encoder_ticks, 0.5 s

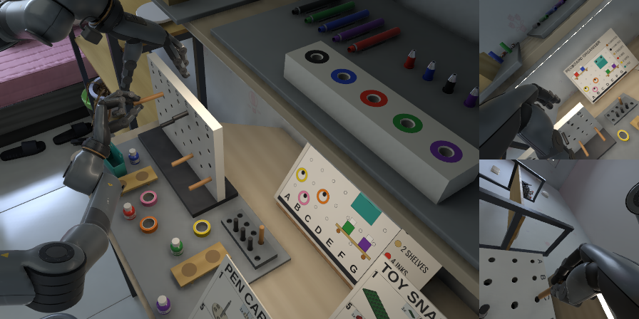R joints 68 31 -91 86 -71 -58 86, 609 139 241, 99 14 5, -14 76 64, 0, tips 17 39 123, 24 53 124, 6 58 125, -13 42 57. L joints 97 32 -53 83 63 -99 65, 630 -38 433, 0 0 -100, -100 0 0, 96, tips 17 13 122, 29 -106 123, 6 -107 125, -18 -107 121. Torso joints 730. Camera 476 -727 921, 30 62 -73, 90 -44 0
2817,2406,1015,3028,1244,1383,3031,0,17,39,123,24,53,124,6,58,125,-13,42,57,3152,2411,1440,2998,2764,920,2788,96,17,13,122,29,-106,123,6,-107,125,-18,-107,121,730

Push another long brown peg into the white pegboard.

2822,2389,1018,2980,1224,1383,3059,0,17,53,118,24,49,122,6,47,119,-13,43,57,3152,2411,1440,2998,2764,919,2788,96,17,13,122,29,-106,123,6,-107,125,-18,-107,121,730
